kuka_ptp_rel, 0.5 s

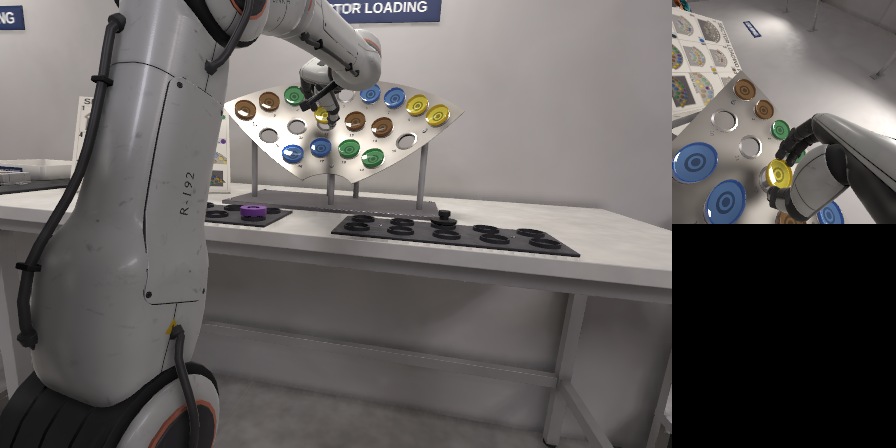R joints 9 9 83 77 42 -132, 815 38 1093, 83 7 -55, 38 66 65, 46, tips 21 32 176, 34 99 178, 8 99 178, -14 60 79, -31 60 72. Torso joints 203. Base. Camera -144 -202 1007, 96 20 -21, 21 -98 5

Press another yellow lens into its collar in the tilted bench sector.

PTP_REL {A1 -0.28, A2 1.44, A3 -1.26, A4 0.32, A5 -0.33, A6 -0.18}
GRIP(30.7)
